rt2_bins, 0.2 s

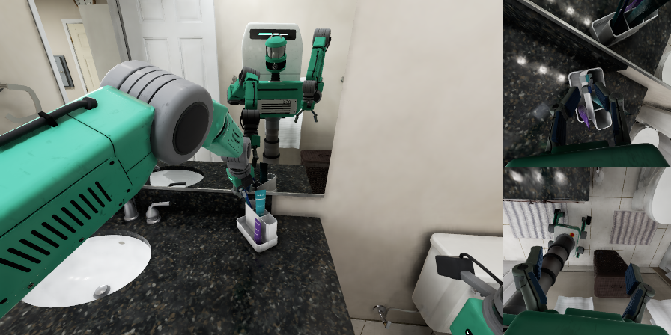R 284 -162 224, 0 0 -100, 0 -100 0, 116. L 751 238 146, 44 5 -90, 70 -64 31, 26. Base. Camera 133 26 546, 87 26 -42, 28 -96 0

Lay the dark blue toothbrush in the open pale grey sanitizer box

0 128 128 128 128 128 128 0 131 125 115 128 128 128 198 128 128 128
